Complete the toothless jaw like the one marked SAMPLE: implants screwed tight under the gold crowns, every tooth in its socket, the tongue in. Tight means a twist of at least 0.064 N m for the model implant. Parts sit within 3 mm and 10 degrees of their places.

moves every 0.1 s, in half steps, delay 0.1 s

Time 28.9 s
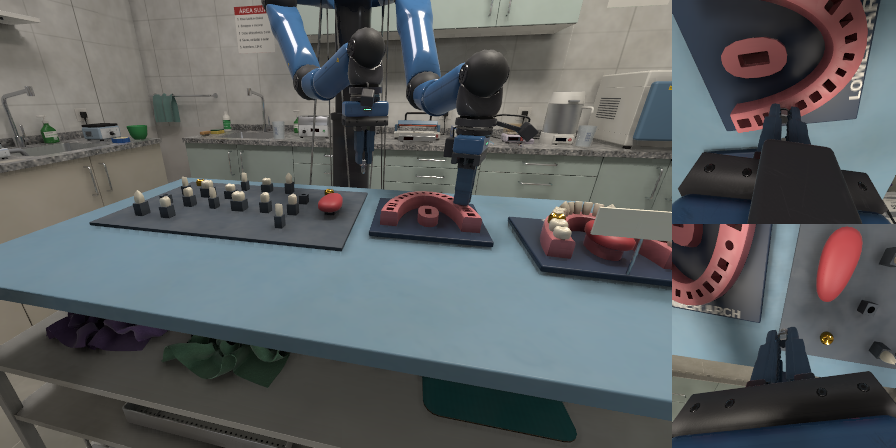C523 R515537430501600500401500485011e481491501 L563551398499600500560500580011e560498477

L504498501498596499514
L504496501500558500510
L503496500500520500500
hold
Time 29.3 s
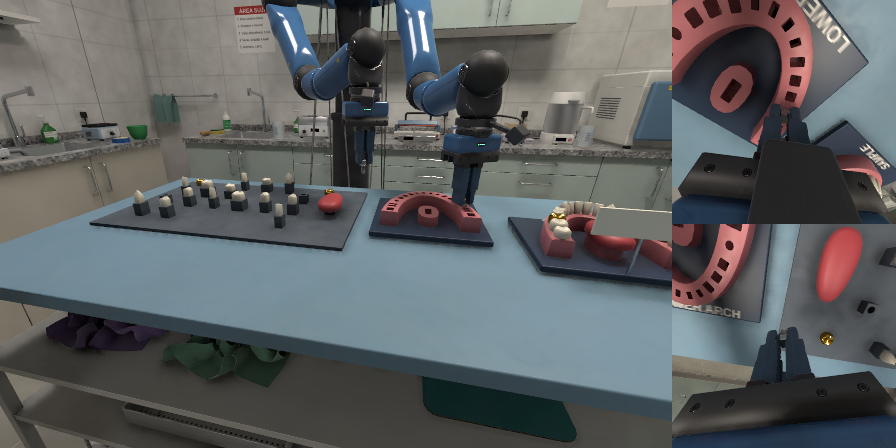C523 R515537430501600500401500485011e481491501 L563551398500600501597500526011e560498477

hold
hold
hold
hold
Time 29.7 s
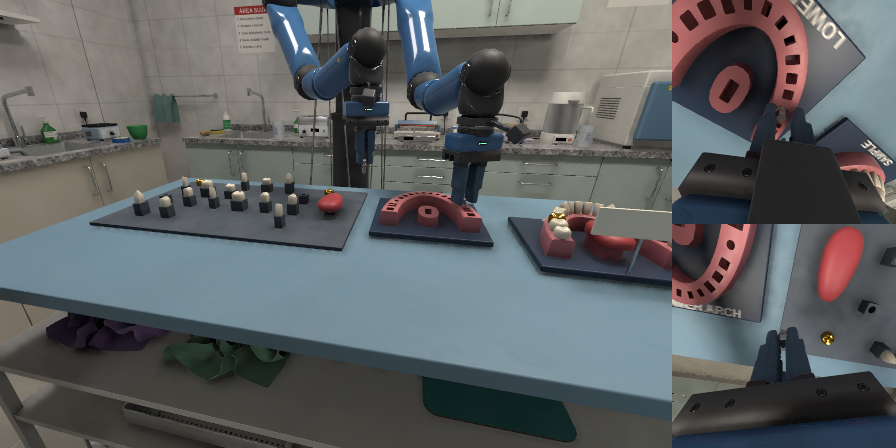C523 R516537430500600500401500485011e481491501 L564550398500600500597500526021e560498477

hold
hold
L502500501500496500500
L502500501500480500500
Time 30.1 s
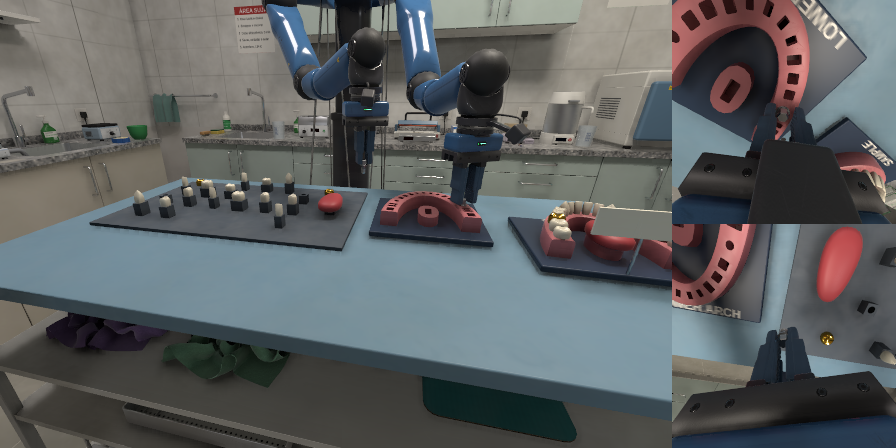C523 R515537430500600500401500485011e481491501 L563550397500600500597500526021e560498477

L500500500500460500500
L499500502500434500500
L499498502500414500500
L500498500500408500500
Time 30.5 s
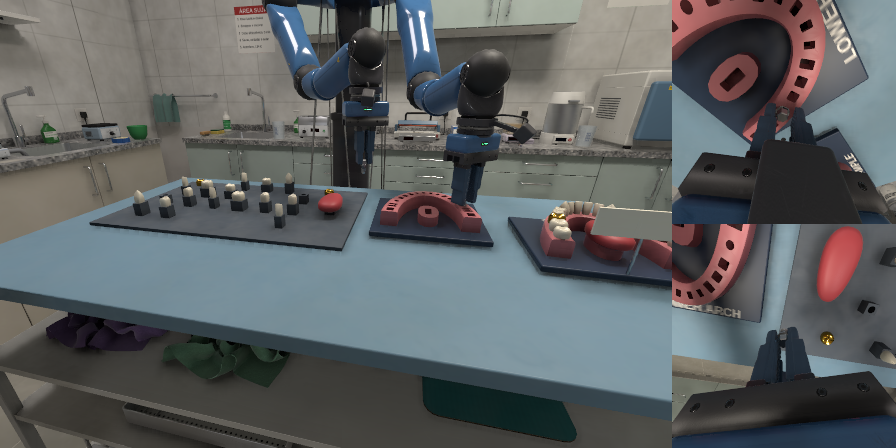C523 R515537430500600500401500485011e481491501 L563550398500600500584500554021e560498477

L500500500500404500500
L500500500500404500500
L500500500500404500500
L500498500501404498500
